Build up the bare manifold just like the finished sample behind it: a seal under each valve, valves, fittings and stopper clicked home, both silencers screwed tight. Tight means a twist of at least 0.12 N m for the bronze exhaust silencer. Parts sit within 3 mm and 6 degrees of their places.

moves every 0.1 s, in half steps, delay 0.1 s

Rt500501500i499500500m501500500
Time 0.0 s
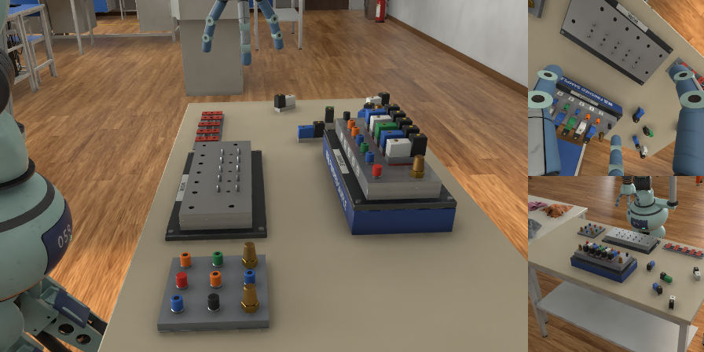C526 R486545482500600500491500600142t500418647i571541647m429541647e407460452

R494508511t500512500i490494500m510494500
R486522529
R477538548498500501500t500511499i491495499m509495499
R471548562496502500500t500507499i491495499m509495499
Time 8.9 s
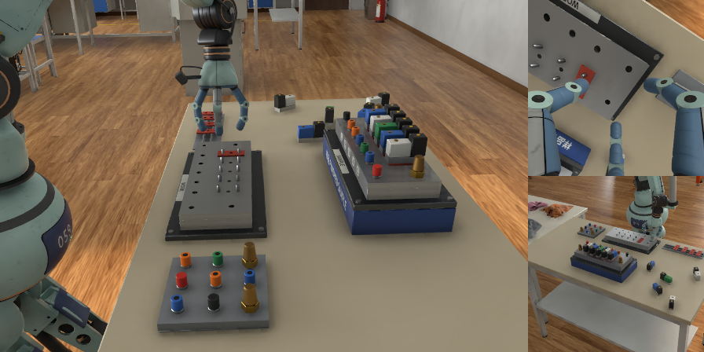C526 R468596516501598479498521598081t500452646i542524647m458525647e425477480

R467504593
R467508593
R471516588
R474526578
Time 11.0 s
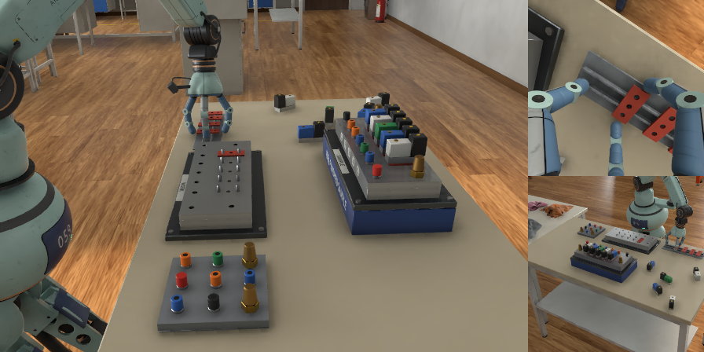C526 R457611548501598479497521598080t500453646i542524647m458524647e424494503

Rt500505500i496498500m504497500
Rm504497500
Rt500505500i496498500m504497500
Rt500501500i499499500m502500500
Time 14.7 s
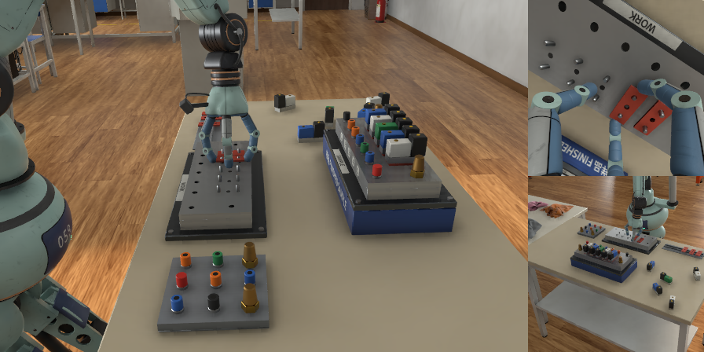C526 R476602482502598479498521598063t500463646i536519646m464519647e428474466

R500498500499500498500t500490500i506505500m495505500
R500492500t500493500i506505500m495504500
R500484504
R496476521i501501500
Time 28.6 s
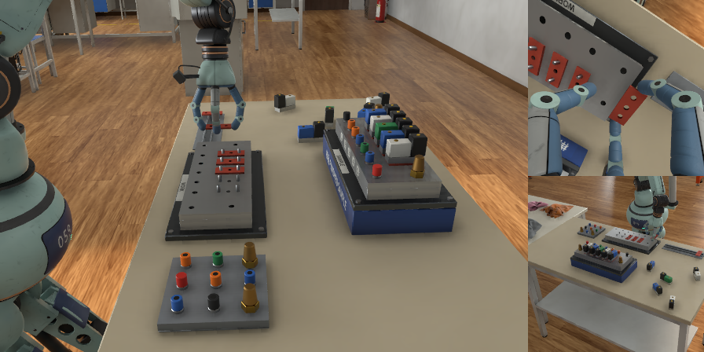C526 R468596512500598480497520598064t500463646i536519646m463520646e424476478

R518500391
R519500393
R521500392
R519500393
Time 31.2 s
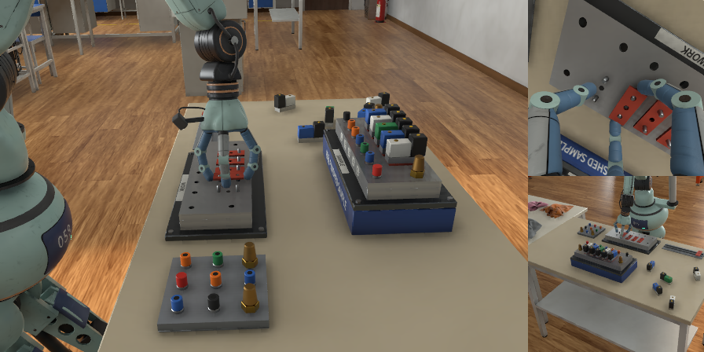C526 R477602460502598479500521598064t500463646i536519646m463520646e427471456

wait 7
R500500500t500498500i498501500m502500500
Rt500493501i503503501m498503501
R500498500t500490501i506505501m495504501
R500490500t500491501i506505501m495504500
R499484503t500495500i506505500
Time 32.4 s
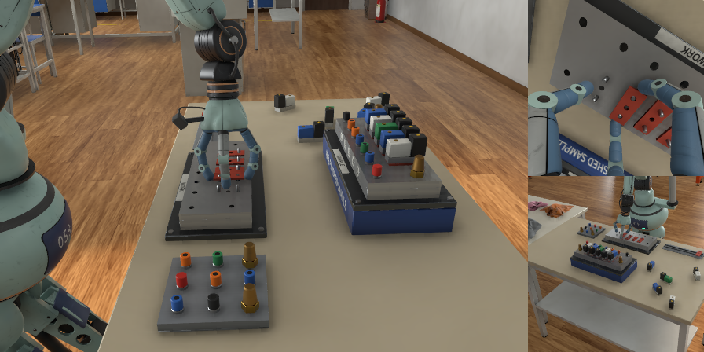C526 R477602460502598479500521598071t500457647i538521646m461522647e427471456

R498478520i502502500
R493476542
R488482572
R484492593
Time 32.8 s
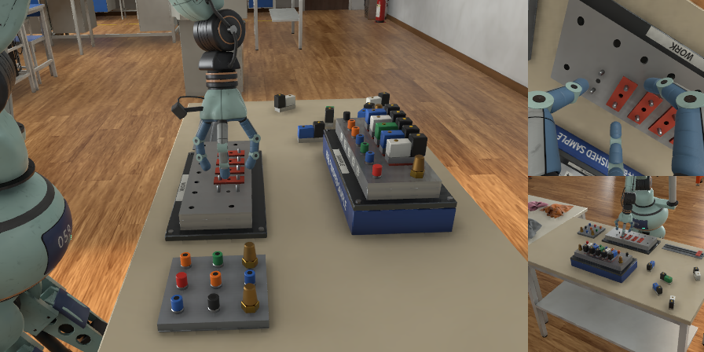C526 R476597465502598479500521598081t500452647i543525647m458524647e423469457

R482496605
R481498607
R482500609501498502500
R482502609
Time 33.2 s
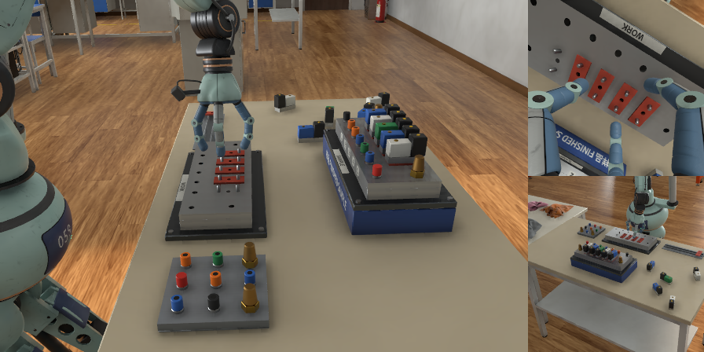C526 R472596486502598478500522598081t500452647i542525647m458524647e423470466

R481502607
R482502605503498501500
R483500606
R483500606
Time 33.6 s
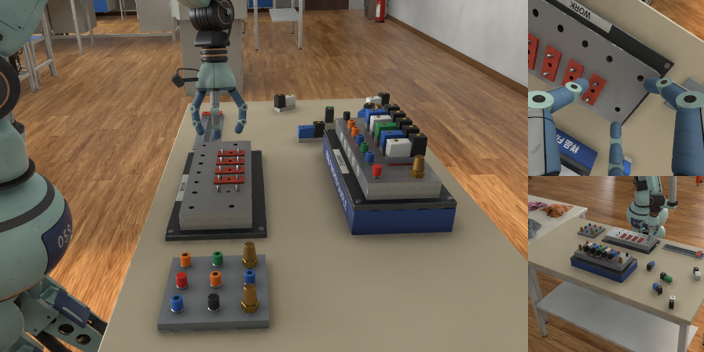C526 R468596510502598478498522598081t500452647i542525647m458524647e424475478

R481502607
R481502607501498502500
R482502609
R483502606
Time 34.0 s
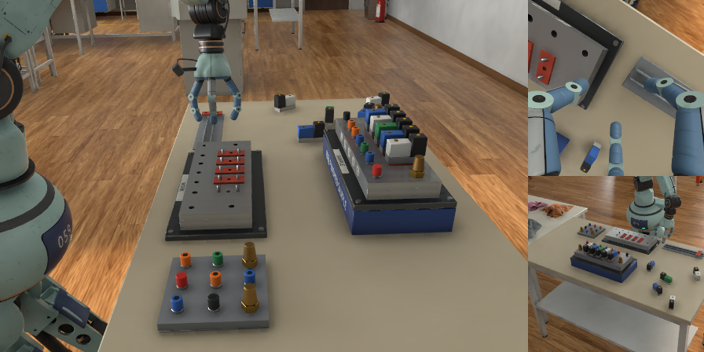C526 R464596534501598478497522598081t500452647i542525647m458524647e424483491

R483500606502498499500
R482500609
R481502607503498501500
R481506607
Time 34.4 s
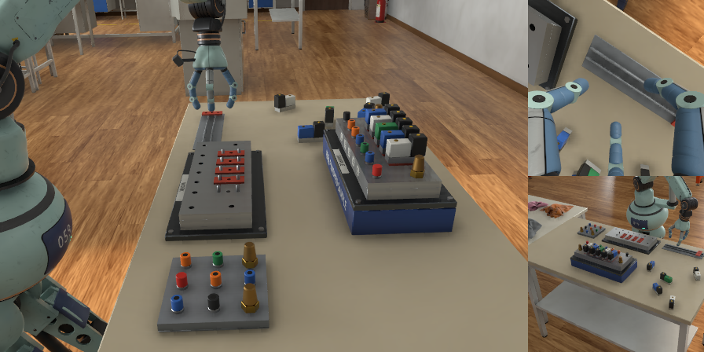C526 R460596558501598478496522598081t500452647i542525647m458524647e422494504

R483514602
R484524593
R489536563
R494542533
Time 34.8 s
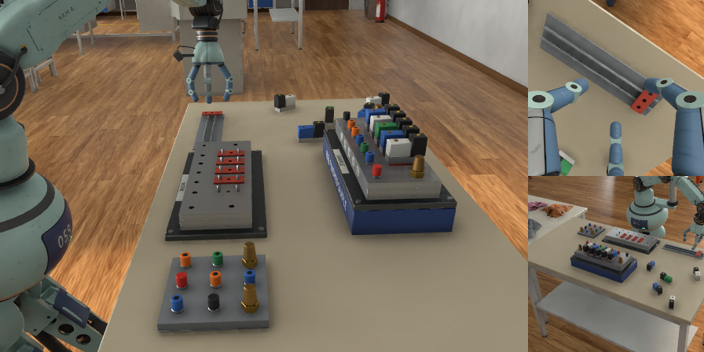C526 R456598580501598479495521598081t500452647i542525647m458524647e420512518

R500528511
hold
R502500499
hold
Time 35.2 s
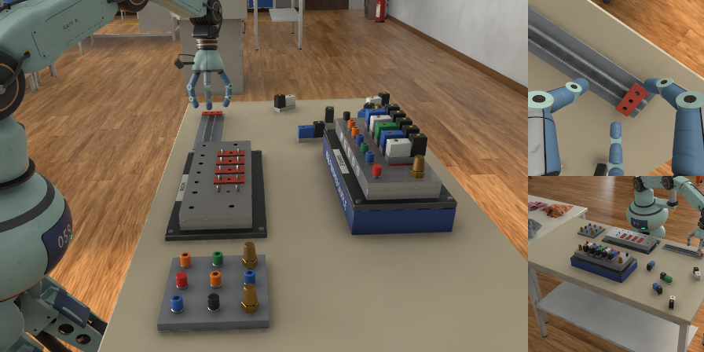C526 R455604585501598479495521598081t500452647i542525647m458524647e420519522

R501502502
R503514503
R504526505500504500500
R504530505
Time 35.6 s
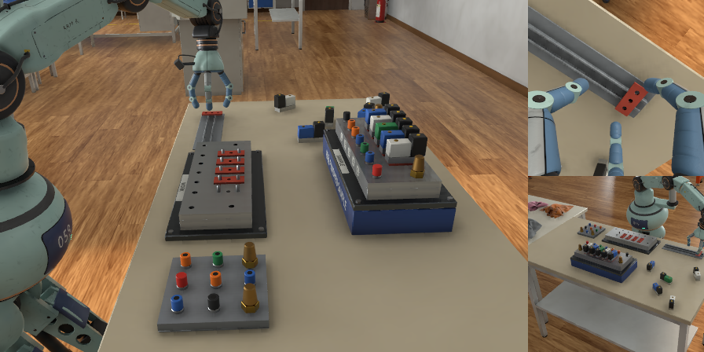C526 R455605585501598479495521598081t500452647i542525647m458524647e420520522

R502526504
R501514502
hold
hold
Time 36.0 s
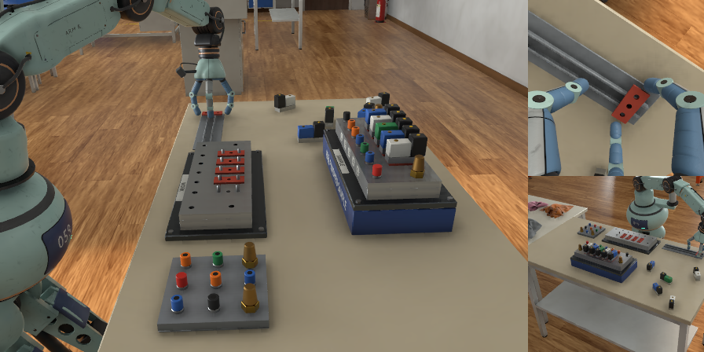C526 R456611586500598479497521598081t500452647i542525647m458524647e421525523

R500500500t500506500i495497500m505497500
R500502500t500501500i499499500m502499500
Rt500504499i495497499m505497499
Rt500505500i496498500m504498500
Rt500505500i496497500m504498500
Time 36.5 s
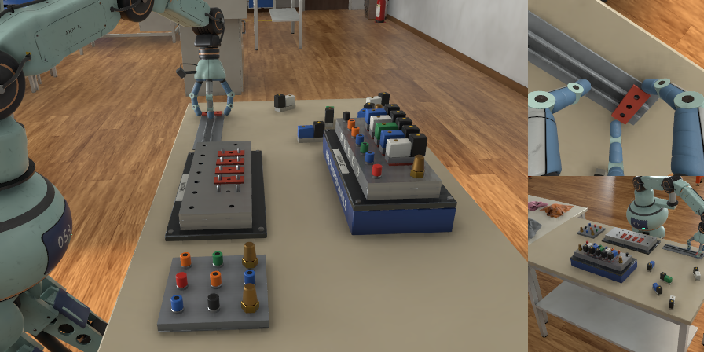C526 R456611586501598479497521598075t500454646i540523647m460522646e421525523

Rt500504500i496497500m504498500
Ri499500500m501500500
R500496500t500503499i495498499m504498499
R500482500
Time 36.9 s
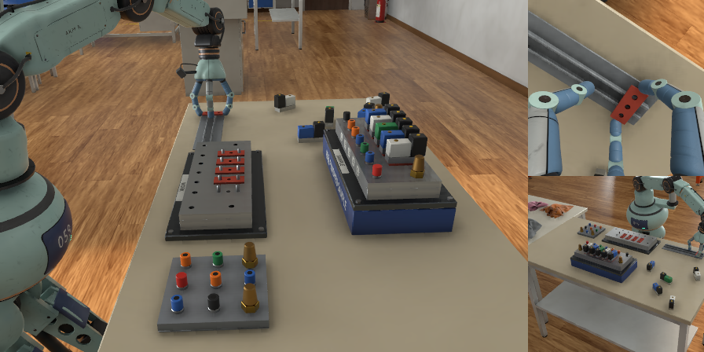C526 R456611586501598479497521598067t500460646i537520647m463521646e421525523

R500462496m505498499
R504446477t500501500
R507440454
R512450428
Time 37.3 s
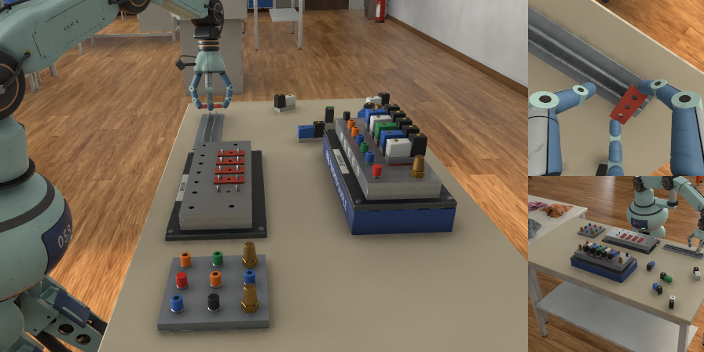C526 R456603584501598479497521598064t500462645i536520646m464520646e421518521

R515466405
R517484394
R517494394
R515498394
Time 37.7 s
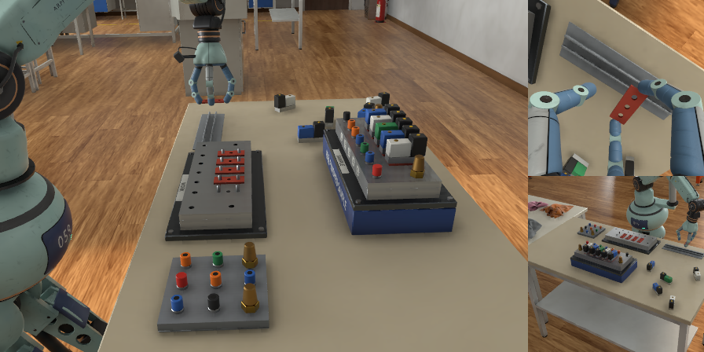C526 R459596564501598480497520598064t500463646i536520646m464520646e422497508

R515498394
R517498394
R517498394
R517500394
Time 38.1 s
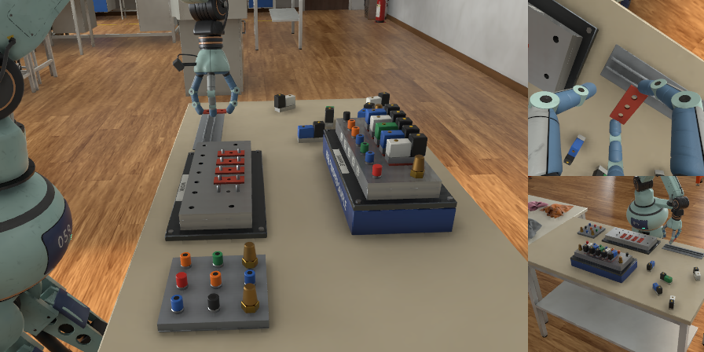C526 R463596541501598480497520598064t500463646i536520646m464520646e424485494

R517500394
R517498394
R517498394
R516500396
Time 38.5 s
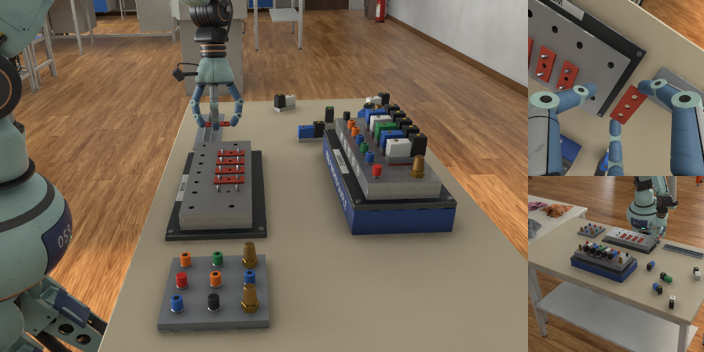C526 R467596517501598480497520598064t500463646i536520646m464520646e424477480

R515500394
R517500394
R517500394
R517498394
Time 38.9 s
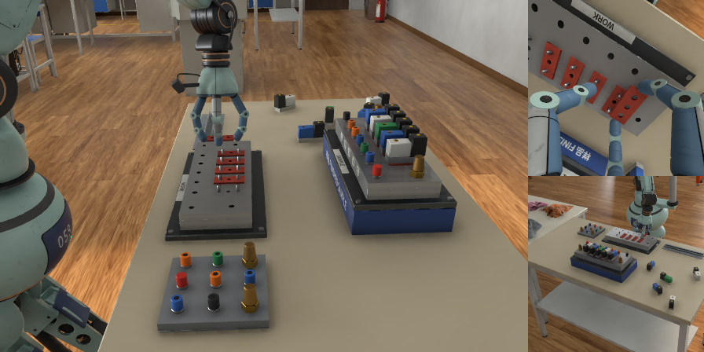C526 R471596493501598480497520598064t500463646i536520646m464520646e423472469

R516498396497500499500
R516500396
R518502395
R517504400
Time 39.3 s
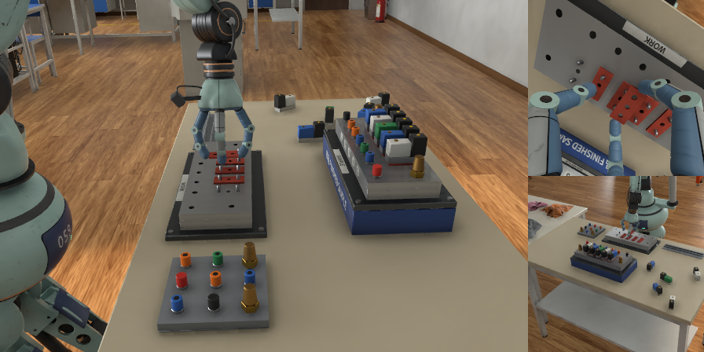C526 R474596470501598479497521598064t500463646i536520646m464520646e422469459

R512506413
R509510438
R507514460
R505510481
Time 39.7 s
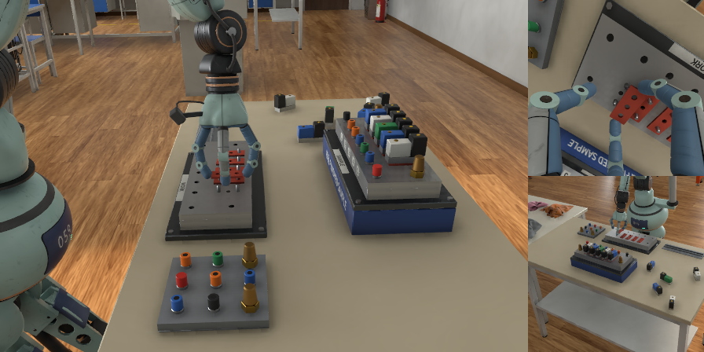C526 R477597451501598479497521598064t500463646i536520646m464520646e424468452

hold
hold
hold
hold
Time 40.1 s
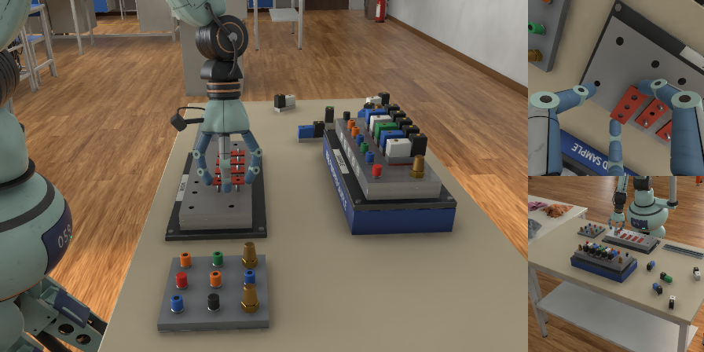C526 R478598448501598479497521598064t500463646i536520646m464520646e425469451

hold
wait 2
R498504501500502500500
R496506500501504497500
R497508499
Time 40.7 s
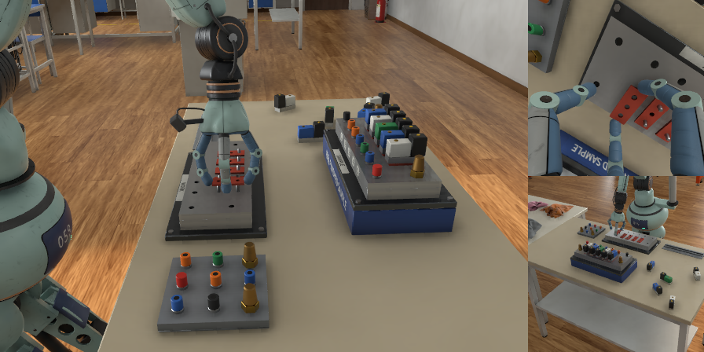C526 R478599449501598479498521598064t500463646i536520646m464520646e425469452

R500510500
R500512500
R500512500
R500508500
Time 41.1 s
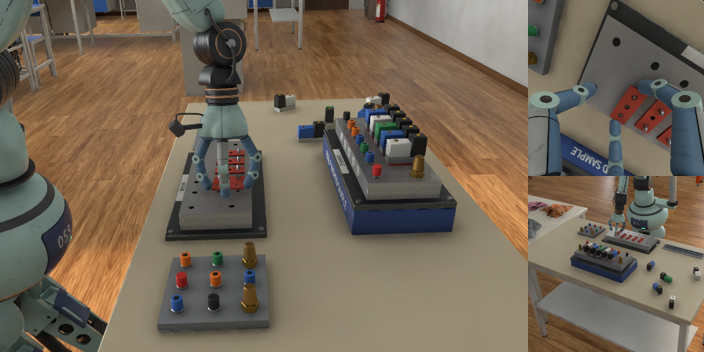C526 R477601448502598479499521598064t500463646i536520646m464520646e426470452

hold
R500502500
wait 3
Rm505499500
hold
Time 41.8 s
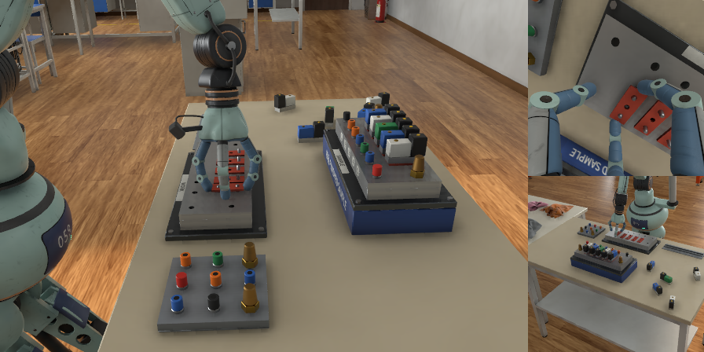C526 R477602449502598479499521598064t500463646i536519646m464519646e427470452

hold
hold
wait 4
Rm504499499
R500500500t500497501i499501501m501501500
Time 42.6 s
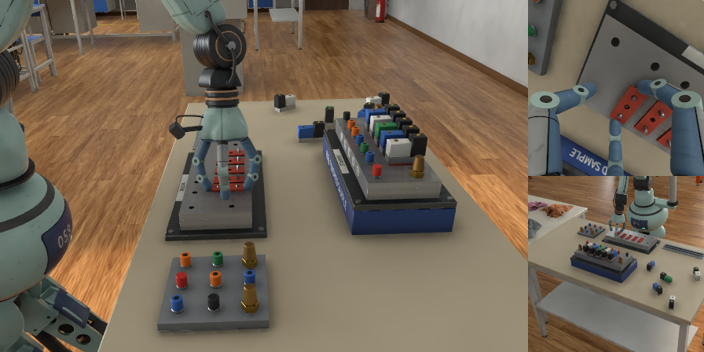C526 R477602449502598479499521598064t500463646i536519646m464519647e427470452

Rt500492501i503504501m497503500
R500498500t500490501i506505501m495505500
R500492500t500492500m495504500
R500482500i506505500
